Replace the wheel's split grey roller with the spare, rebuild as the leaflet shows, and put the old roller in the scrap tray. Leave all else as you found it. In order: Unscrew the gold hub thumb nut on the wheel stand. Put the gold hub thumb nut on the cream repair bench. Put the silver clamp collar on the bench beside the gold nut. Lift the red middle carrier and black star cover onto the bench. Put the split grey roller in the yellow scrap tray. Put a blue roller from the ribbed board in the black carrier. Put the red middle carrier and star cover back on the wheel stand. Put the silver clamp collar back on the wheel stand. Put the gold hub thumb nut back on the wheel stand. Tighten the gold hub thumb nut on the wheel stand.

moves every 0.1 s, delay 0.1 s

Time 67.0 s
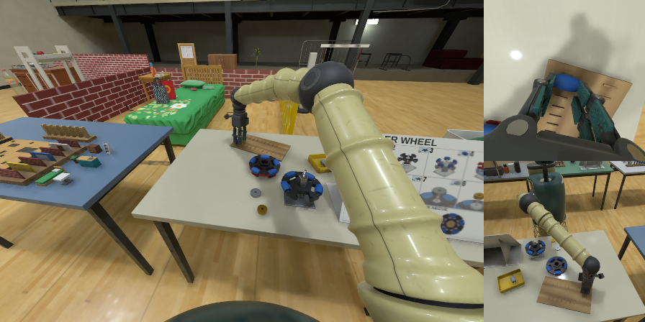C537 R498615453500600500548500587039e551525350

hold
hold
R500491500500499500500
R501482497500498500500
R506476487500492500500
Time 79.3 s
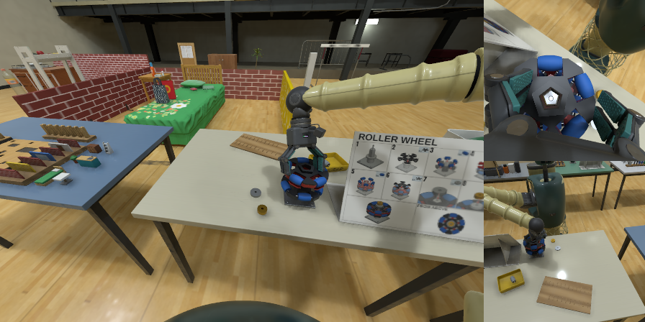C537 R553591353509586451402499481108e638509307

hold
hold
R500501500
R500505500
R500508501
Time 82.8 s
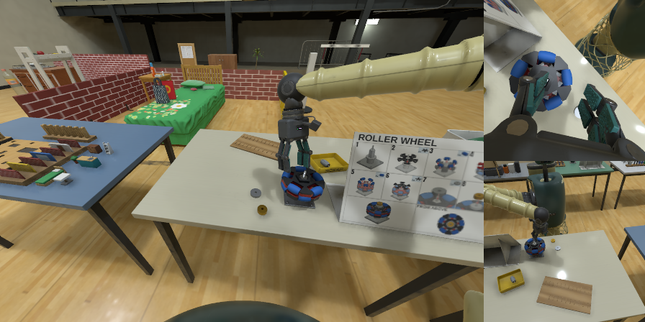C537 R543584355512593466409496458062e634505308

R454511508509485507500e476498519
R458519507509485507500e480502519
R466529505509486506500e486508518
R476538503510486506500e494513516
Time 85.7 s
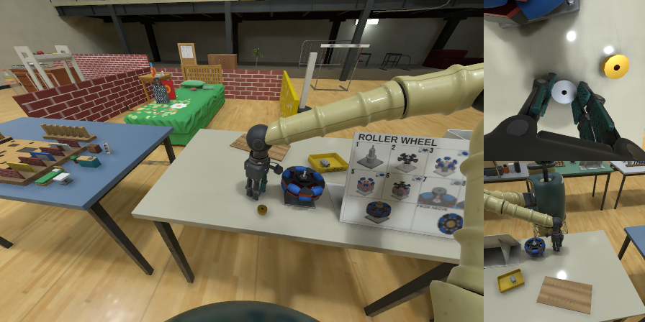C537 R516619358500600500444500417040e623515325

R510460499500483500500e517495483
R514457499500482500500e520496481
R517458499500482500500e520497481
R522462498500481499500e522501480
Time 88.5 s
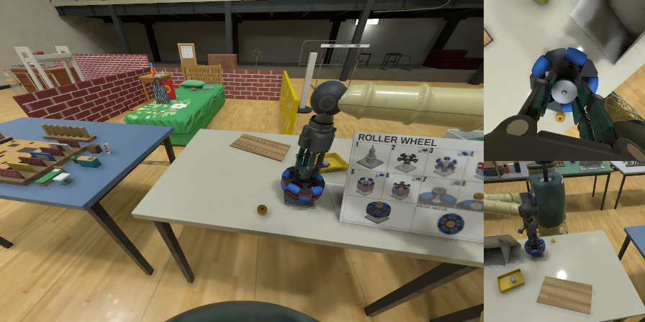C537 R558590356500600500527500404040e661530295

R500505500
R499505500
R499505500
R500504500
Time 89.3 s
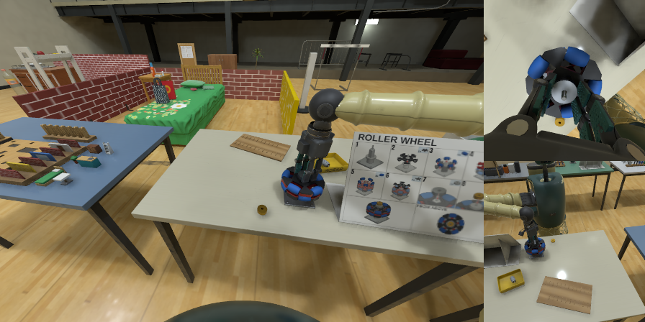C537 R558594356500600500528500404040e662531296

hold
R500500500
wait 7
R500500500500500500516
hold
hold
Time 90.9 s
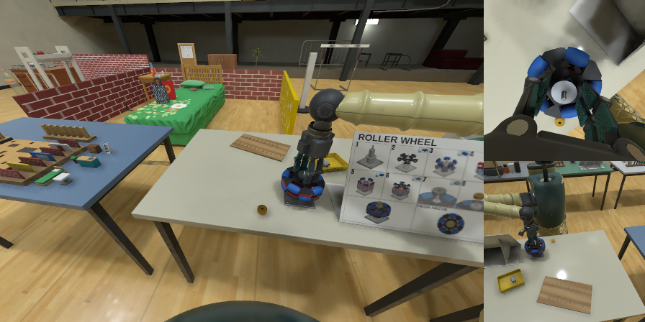C537 R558594356500600500527500404056e662531295

R494476496500495500500
R486478493500490500503
R474484489500486499500e487488511
R465492484500484499495
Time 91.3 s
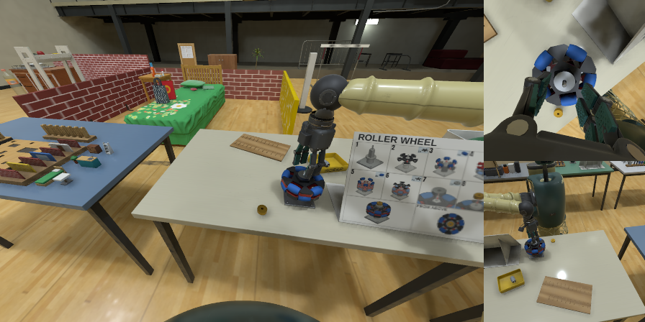C537 R555585355499600500535501406059e660527295

R462500482500483500500
R463505482500482500500
R464510482499482500500e480493522
R465514483499482501500e480497523
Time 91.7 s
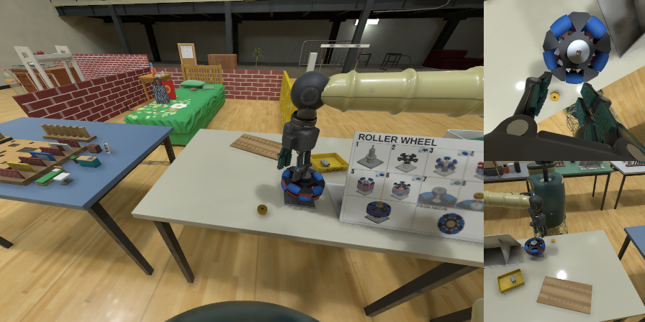C537 R538585346501600501560500420054e649520305

R468520485499482501500e481500523
R473527487500482501500e482504523
R478535491500483501500e485511524
R484540494500483501500e487515523
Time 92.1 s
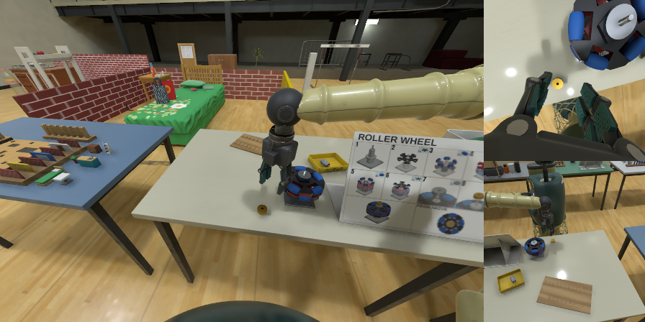C537 R527593340501600500577500436054e642520312

R489540495500483501500e491517520
R493536495500485500500e494517517
R497527497500490500500
R499517498500495501500
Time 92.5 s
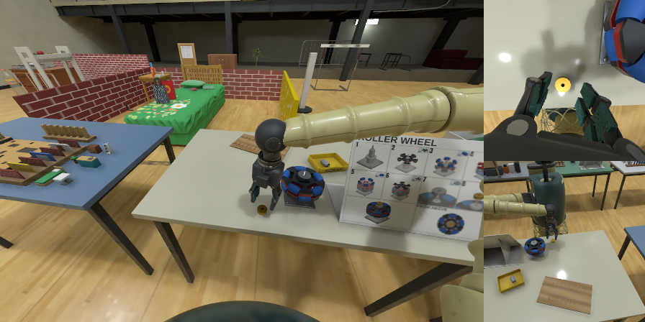C537 R521609338501600500590499457054e637527322

R500508499500498501500
hold
hold
hold
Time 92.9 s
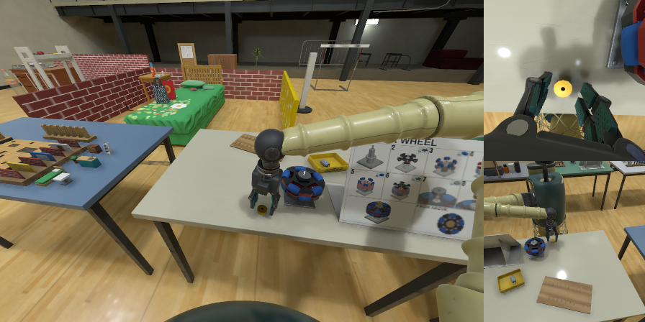C537 R521614337500600500592500461054e637529323

R498506499
R497512499
R497513499
R498510499
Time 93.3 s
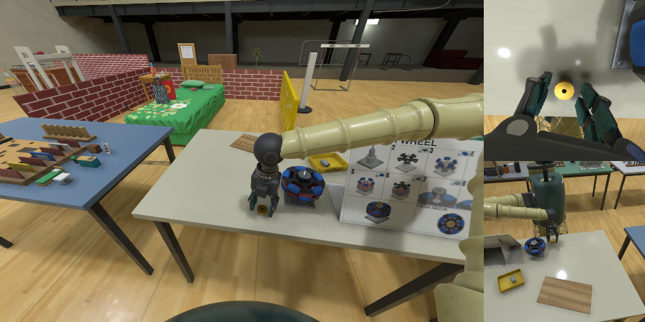C537 R520617337500600500592500461054e637530324

R499507499
R500504500
hold
hold
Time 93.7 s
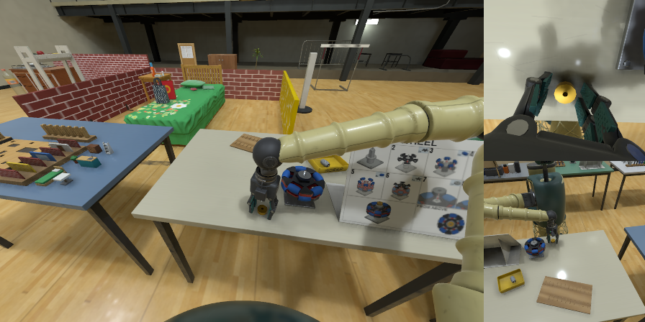C537 R520620337500600500592500461054e636531325

R500500500500500500470
hold
hold
hold
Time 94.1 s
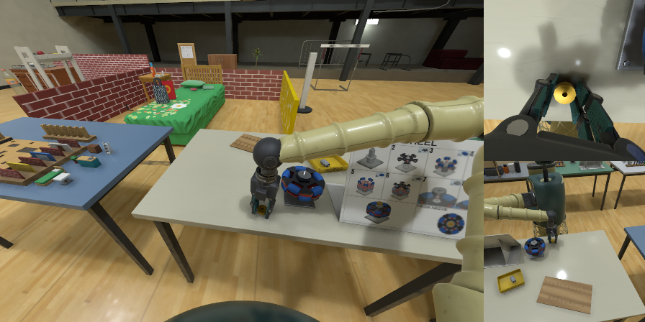C537 R520620337500600500592500461033e636531325

hold
hold
R500489500500496500500e501500498
R502477501500492500500e505496493
R506466502500487500500e510492487
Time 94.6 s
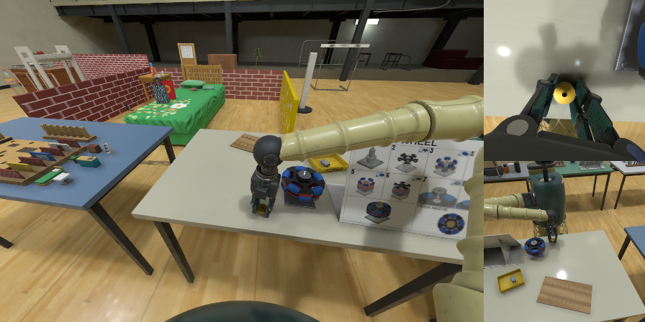C537 R520617337500600500594500465033e636531325

R510459504500483500500e513492483
R514456506500481500500e515494481
R517457508500481499500e516496482
R521461510500482499500e518500482
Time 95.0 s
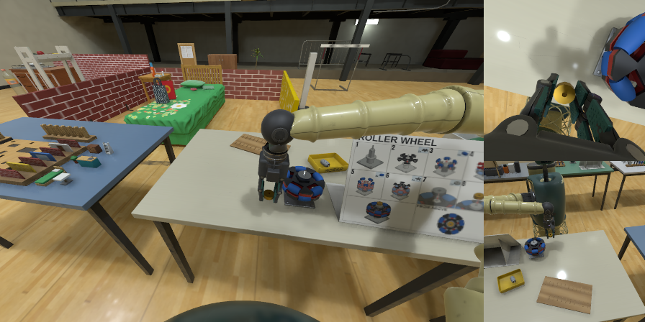C537 R525600339499600500599501490033e642528318

R526467512500481499500
R533475516500481500500
R537482518500481500500
R539489519500482499500
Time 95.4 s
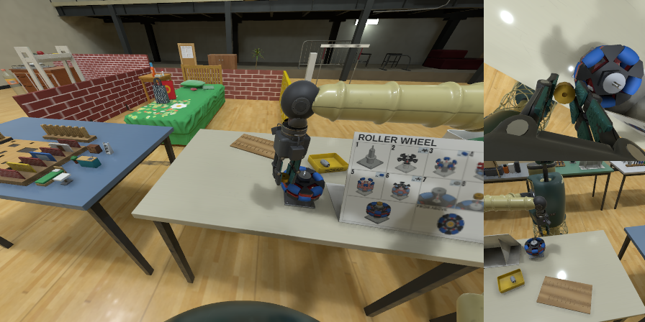C537 R538587346499600500598501518033e651530310

R538494519500482499500e521520484
R535498517500483499500
R530502515500486499500
R519503510500491499500
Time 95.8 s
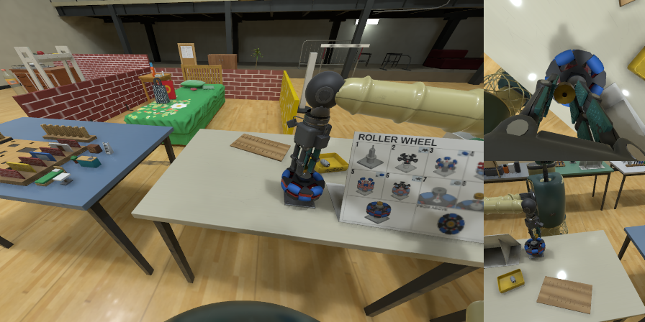C537 R554584353500600500591501542033e660538302

R509504505
R503502502501499500500
hold
hold
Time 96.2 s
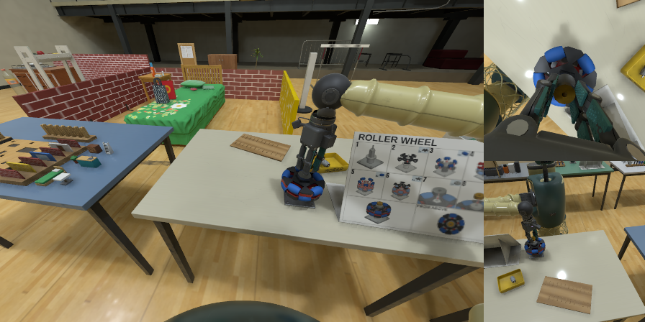C537 R558586355500600500588500548033e663540299

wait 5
R499499500
hold
hold
hold
R499500500
R498502501
R498504501
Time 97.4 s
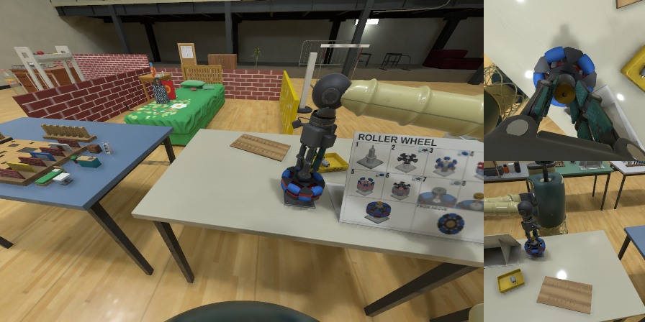C537 R558586356500600500588500548033e663540299

R499504501
R500504501
R500504500
R499505500
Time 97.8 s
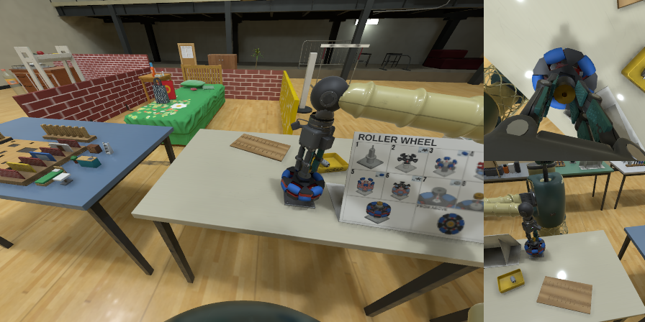C537 R557588356500600500588500548033e663541300

R499505500
R499505500
R500504500
R500503500
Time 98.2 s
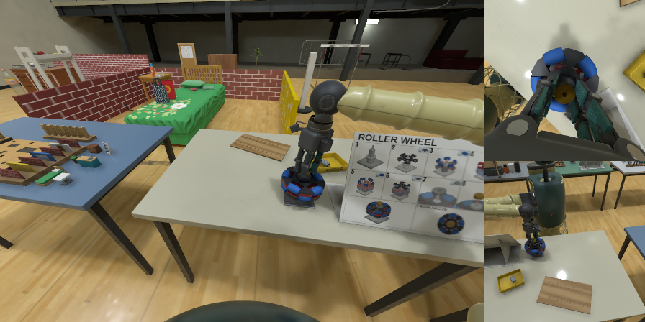C537 R557590356500600500588500548033e663542300

hold
hold
R499501501500507500500
R499501501500517500500e499500501
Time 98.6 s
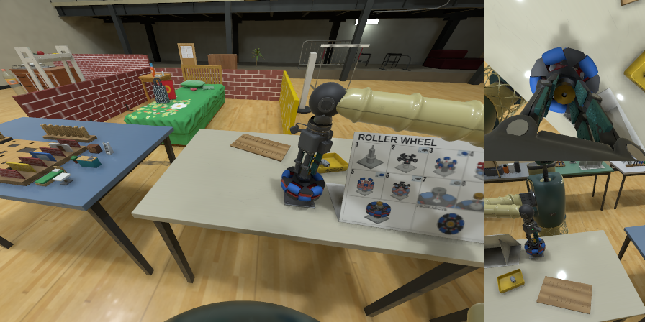C537 R557591356500600500588500548032e663542300

R499501501500532500500
R499501501500545500500
R499501500500552500500e499493497
R499501500500553500500
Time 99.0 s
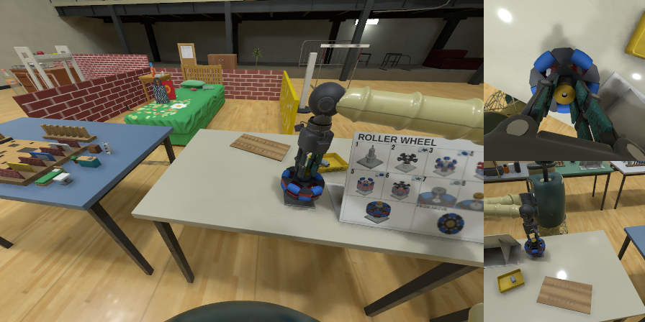C537 R557591356500600500600500506032e663539300

R499501500500553500500
R499501500500553500500e498491497
R499501500500553500500
R499500500500553500500e498491497
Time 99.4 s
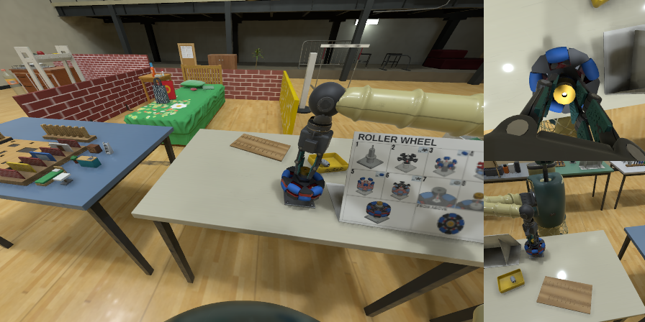C537 R557591356500600500575500434032e662536298

R499500500500552500500
R499500500501553500490e497490496
R498500500501553500500
R499500500500553500500e497490496
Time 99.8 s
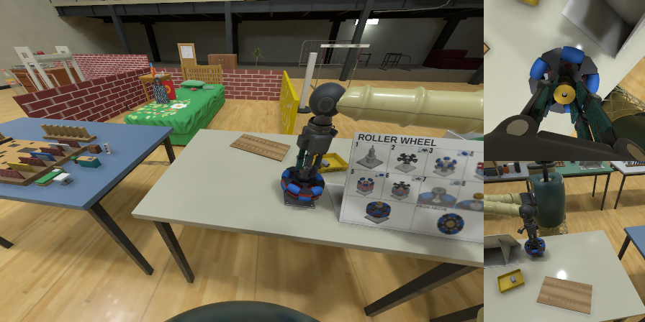C537 R557591356500600500506500400032e661532296

R499500500500553500500
R498500501501552500500e497489496
R498500501501552500500
R499500501500553500500
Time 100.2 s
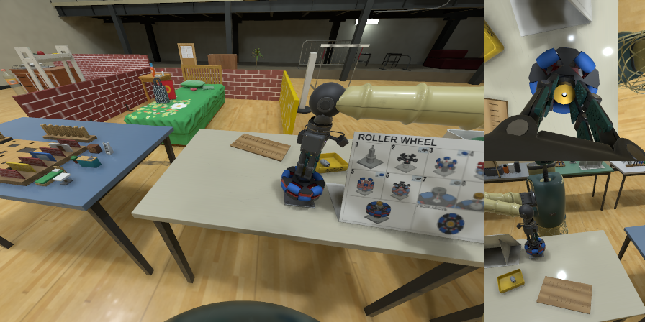C537 R557591356500600499434499425032e660527295

R499500501500553500500e495486495
R499500501501553500500
R499500501500552499500e494486496
R499500501500552499500
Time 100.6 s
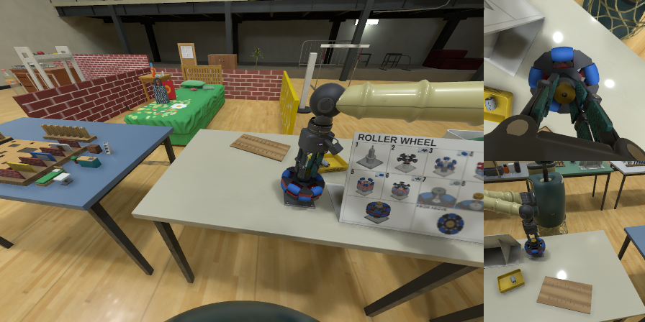C537 R557591356499600500400499494031e658521292

R499500501500553500500e492484494
R499500501501554499500e492483494
R499500501500554499500
R499500501500554500500e489479493
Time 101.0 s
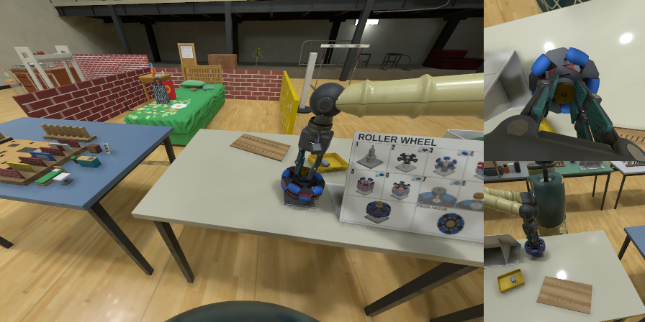C537 R557591356500600500426500567031e655514289

R499500501500555500500e488479493
R499500501500555500500e486478493
R499500501500552499500e486478493
R499500501500533499500
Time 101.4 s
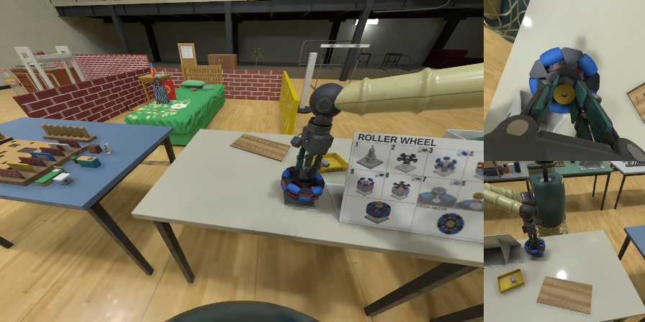C537 R557591356500600500498500600031e651505286

hold
hold
R499500501500500500500
R499500500
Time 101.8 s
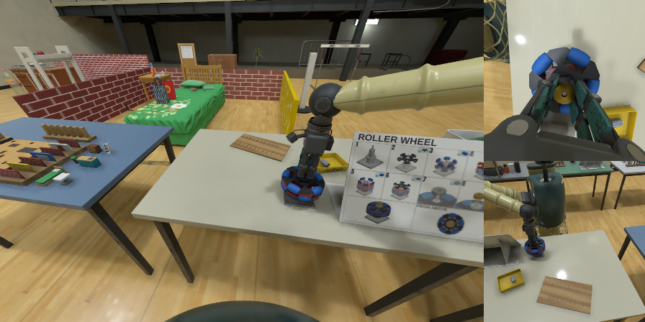C537 R557591356500600500527500596031e648501285

hold
hold
hold
R499499500500500500500
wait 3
R499499500500496500515
R499500500500478500510e506510504
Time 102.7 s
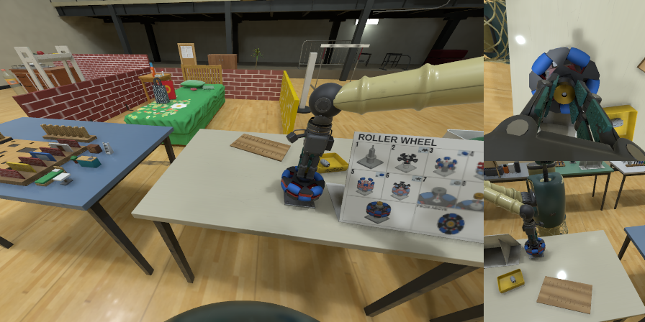C537 R557591356500600500527500596031e648501284

R499500501500460500500
R500501501500450500500e513522509
R500501500500447500500
R500501500500446500500e512522509
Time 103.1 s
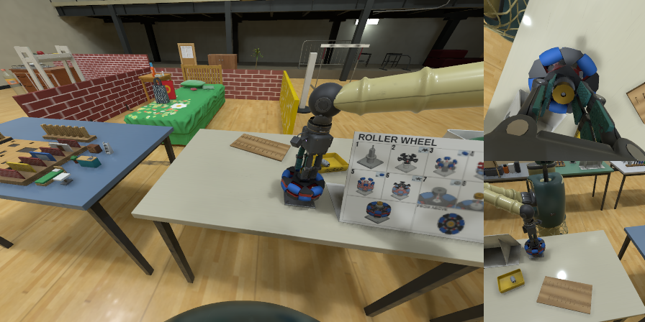C537 R557591356500600501477499597042e652507287

R499500500500445500500
R500500500500446500500e509520507
R499500499500447500500
R500500500500448500500e506517507
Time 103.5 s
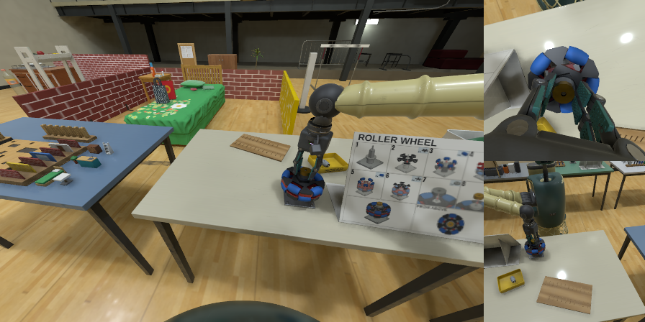C537 R557591356500600501414499550042e656516290

R500499500500448499500
R500500500500448499500e505515507
R499500499500447500500
R499500500500447500500e505515506
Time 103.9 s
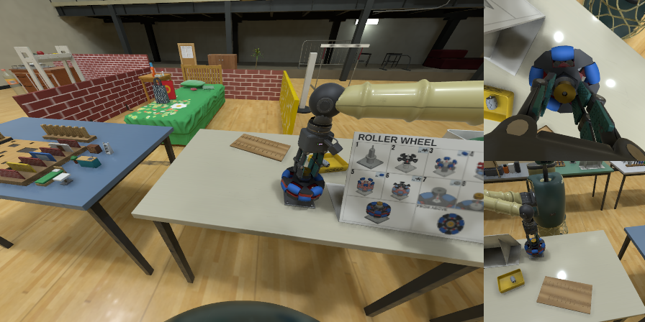C537 R557591356500600500403500475042e659522293

R499500500500448500500
R499501500500448500500e503514506
R499500500500448500500
R500500500500448500500e502512505
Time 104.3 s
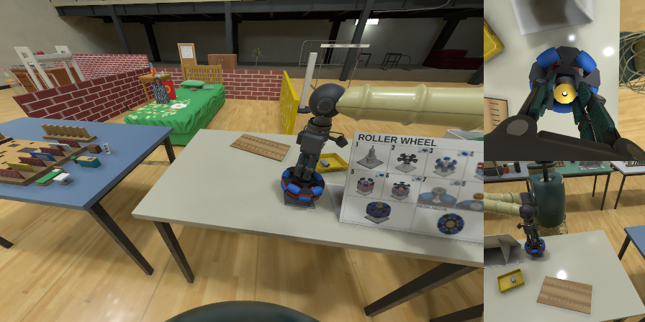C537 R557591356500600500450500413042e661528295

R499500499500448500500
R499500500500448500500e502511505
R500500500500448500500
R500500500500448500500e502510504
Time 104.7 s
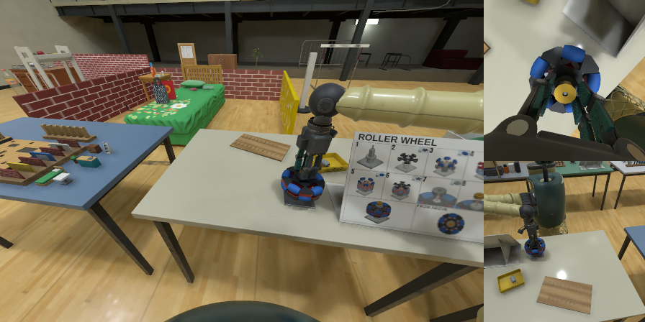C537 R557591356500600500525500403042e662533297

R500500499500448500500
R500499500500448500500e502511504
R500500500500448500500
R499500500500448500500e501510505
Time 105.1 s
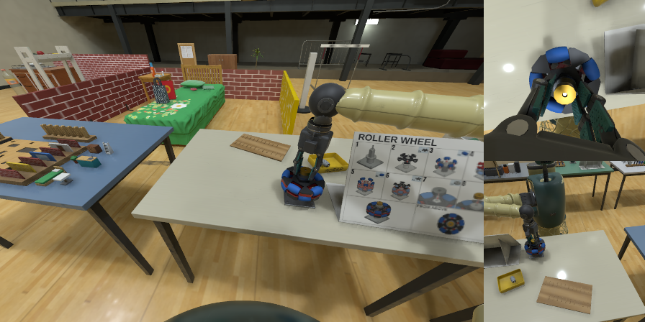C537 R557591356500600500586500449042e663537299

R499500500500448500500
R499500500500448500500e501509504
R500500500500448500500
R500500500500448500500e501510504
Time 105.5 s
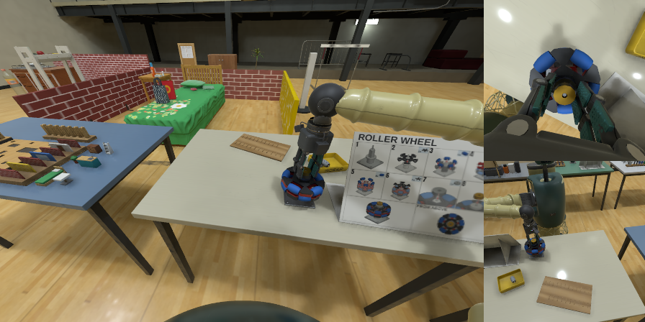C537 R557591356500600500597500524042e663541300

R499500500500463500500
R499500500500485500482
R500500499500512500500
R500500499500537500500
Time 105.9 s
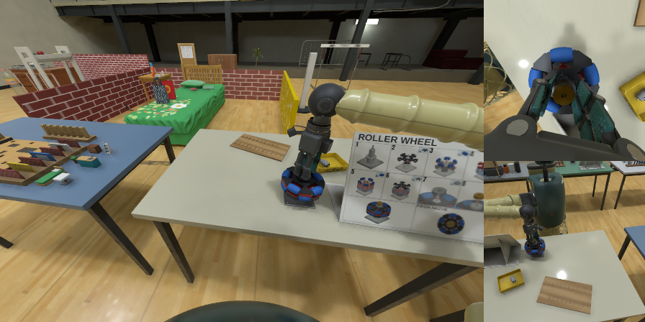C537 R557591356500600500572500570037e663544302

R499500500500550500500e499492497
R499500500500552500500
R499500500500552500492e499493497
R499500500500553500500
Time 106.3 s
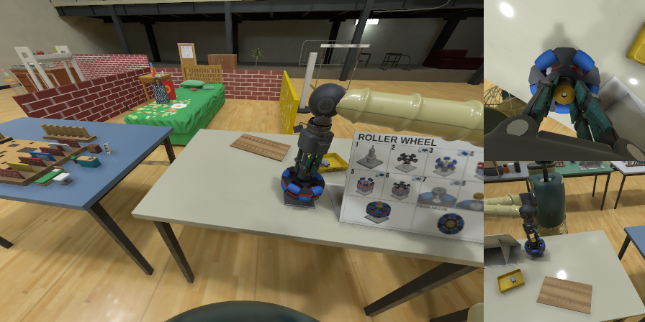C537 R557591356500600500599500513031e663541300

R499499500500552500500e499492497
R499499500500552500500
R499499500500552500500
R499499500500553500500e497491497
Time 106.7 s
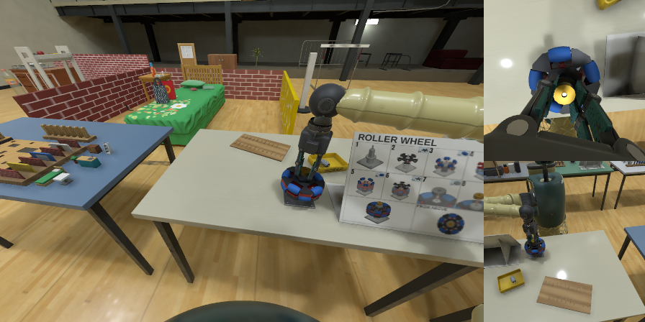C537 R557592356500600500580500440031e663537298

R499499501500553500500
R499499501500552500500e497490497
R499499501500552500500
R499499501500553500500e497489496
